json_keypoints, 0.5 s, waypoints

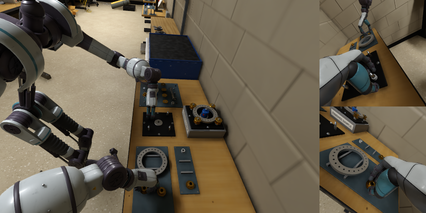R 554 -433 830, -1 0 -100, 99 12 -1, 19, tips 22 37 153, 34 77 155, 9 76 154. L 575 29 830, -4 -2 -100, -14 99 -2, 41, tips 22 -26 154, 34 -87 155, 9 -87 154. Base. Camera 548 -707 1554, 9 74 -66, 100 -5 8
{"right": {"points": [555.2, -432.9, 950.2, 534.8, -434.9, 830.4, 573.2, -430.1, 830.0], "thumb": [21.6, 37.4, 153.3], "index": [33.7, 76.6, 154.8], "middle": [9.0, 76.2, 154.3]}, "left": {"points": [579.2, 32.1, 950.1, 570.7, 59.4, 829.7, 579.0, -0.8, 830.8], "thumb": [21.7, -26.0, 153.8], "index": [33.6, -87.3, 154.7], "middle": [9.3, -87.1, 154.5]}, "base": [0.0, 0.0, 0.000]}

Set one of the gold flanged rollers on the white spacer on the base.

{"right": {"points": [555.9, -418.3, 975.9, 543.3, -419.3, 856.0, 566.1, -416.5, 855.8], "thumb": [21.7, 44.7, 151.5], "index": [32.9, 72.8, 153.9], "middle": [8.9, 73.8, 153.5]}, "left": {"points": [583.5, 34.7, 984.6, 575.2, 60.3, 864.2, 583.0, 3.5, 865.2], "thumb": [21.2, -29.5, 152.8], "index": [33.6, -87.5, 154.7], "middle": [9.2, -87.9, 155.0]}}
